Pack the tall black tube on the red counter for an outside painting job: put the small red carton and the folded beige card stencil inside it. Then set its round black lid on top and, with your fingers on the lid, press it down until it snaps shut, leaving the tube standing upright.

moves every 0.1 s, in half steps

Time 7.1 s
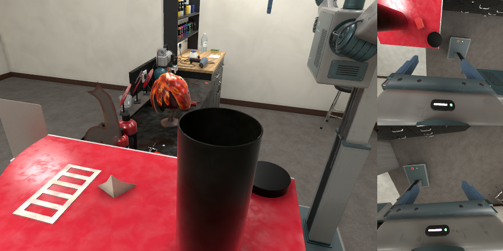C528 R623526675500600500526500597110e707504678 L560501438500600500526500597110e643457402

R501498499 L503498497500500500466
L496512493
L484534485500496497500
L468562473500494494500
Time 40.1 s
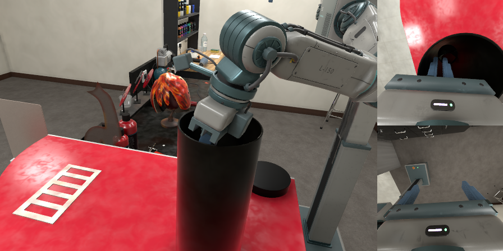C528 R623511674500600500526500597110e707489678 L506568344473596507549508587012e600537378

L501482501
L503456503
L503424503
L504400502
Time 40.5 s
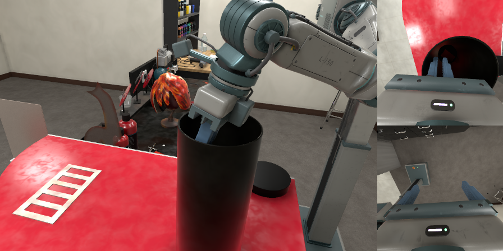C528 R622511674500600500526500597110e707489678 L506563344473596507549508587012e598536379

L501392510496500501500
L497396524487498503500
L490410546476494506500
L484432576464494508500
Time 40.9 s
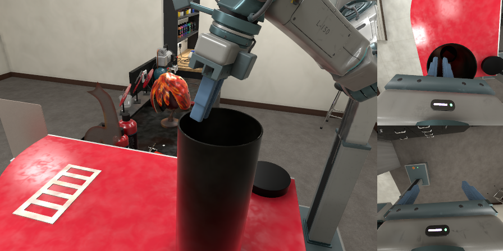C528 R622511674500600500526500597110e707489678 L504545348471596499547515587012e594535381

L481458602460494509500
L483484622460496509500
L487510630461496510500
L492530630464496511500
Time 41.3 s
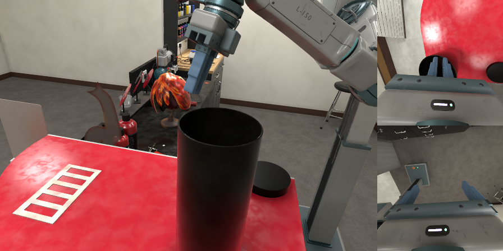C528 R623511674500600500526500597110e707489678 L502542364467592478543535583012e598536379

L498550625464498513500
L504562616465500515500
L512574610466502516500
L518582604471504518500
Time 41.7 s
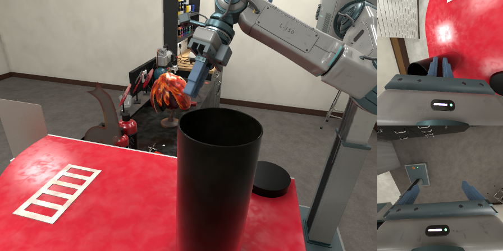C528 R622511674500600500526500597110e707489678 L502553386460581458539557573012e602541378

L522588600472506520500
L530592597473508521500
L534596593475512523500
L540598587476514524500
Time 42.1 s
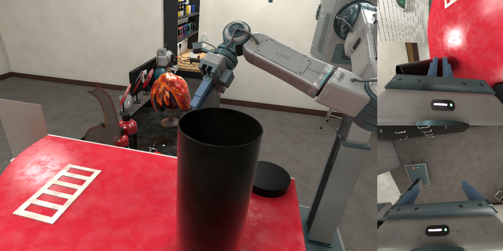C528 R622511674500600500526500597110e707489678 L506568401449568448534572561012e606552380

L546600582479516524500
L552598577479516524500
L559596573482516524500
L567594572483516526500
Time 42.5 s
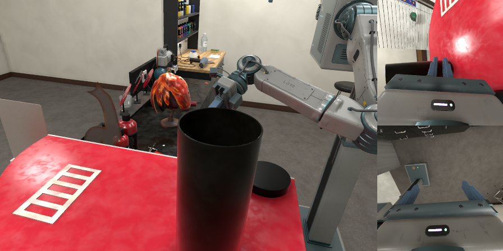C528 R623511674500600500526500597110e707489678 L514584414436554446528582549012e615570385

L572590569486516529500
L580586568488516529500
L584582567488516529500
L587580567490516528500
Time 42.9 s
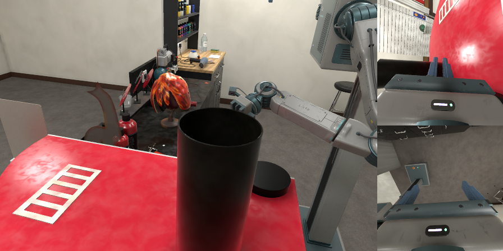C528 R623511675500600500526500597110e707489678 L526599425423539449519589541012e635589396

L589580568489516526500
L592578568490516525500
L595576568487516522500
L596574569488516519500
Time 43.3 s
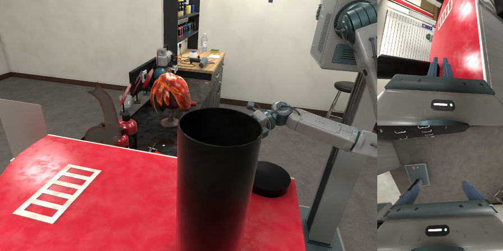C528 R623512675500600500526500597110e707489678 L540612436415526454509593535012e662602414

L598574568485518516500
L600574564485518513500
L601576557484518512500
L603580547482520510500
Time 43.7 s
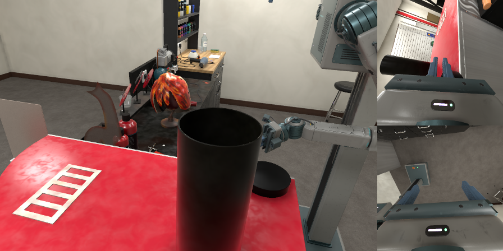C528 R623512675500600500526500597110e707489678 L556624446409515460505597526012e687603434

L597580534481520512500
L590578519482522513500
L566564505485522516500
L536544492489520515500
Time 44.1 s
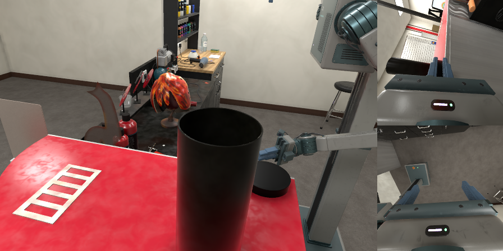C528 R623512675500600500526500597110e707489678 L570636450405505470500599516012e701597441

L511522485492514512500
hold
L496502493
hold
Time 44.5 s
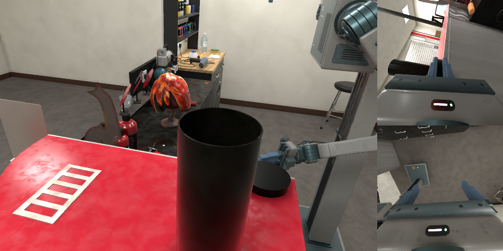C528 R623512675500600500526500597110e707489678 L570638448403500474496599513012e700596437

hold
hold
hold
hold
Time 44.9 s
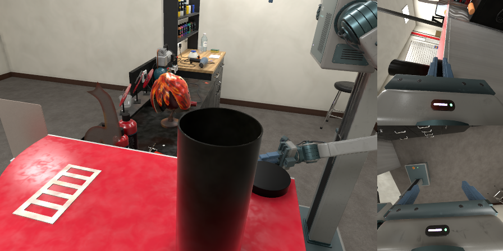C528 R623512675500600500526500597110e707489678 L570638448403500474496599513012e700596437

L499500496
L498502494
hold
hold
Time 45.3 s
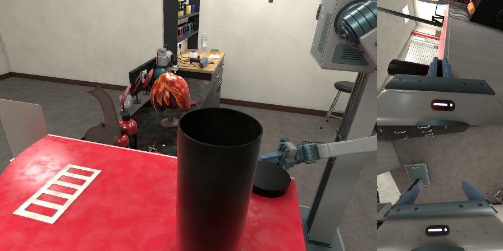C528 R623512675500600500526500597110e707489678 L570638448403500474496599513012e699597437

hold
L500498497
hold
L500498497500500500538
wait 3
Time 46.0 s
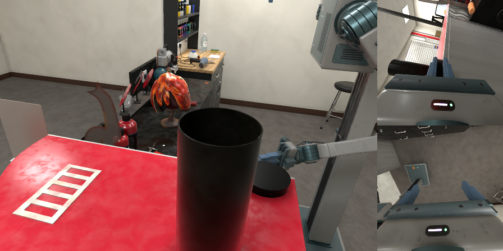C528 R623512675500600500526500597110e707489678 L570638448403500474496599513025e699597437

hold
hold
hold
L487500488
